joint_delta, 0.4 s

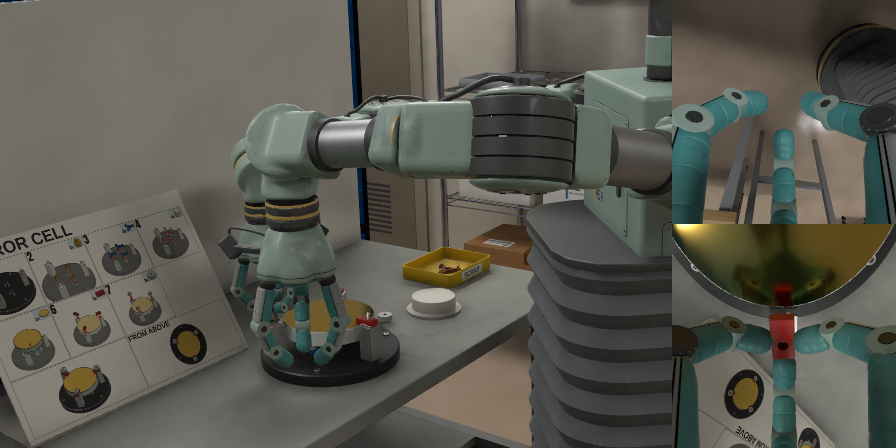R joints 86 26 -89 73 -128 107 118, 596 -161 101, 0 0 -100, 25 97 0, 15, tips 0 -18 133, 14 8 133, -11 6 133. L joints 112 42 -112 92 -104 100 -75, 534 264 210, 0 0 -100, 0 -100 0, 29, tips 0 23 146, 20 -11 147, -19 -11 147. Torso joints 430. Base. Camera 491 1294 647, 0 -96 -27, -100 2 -6

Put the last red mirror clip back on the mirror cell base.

R497500500500499497502485t500504498i496495497m501499499 L500500500500500500500501t500500500i500500500m500500500 B500500500
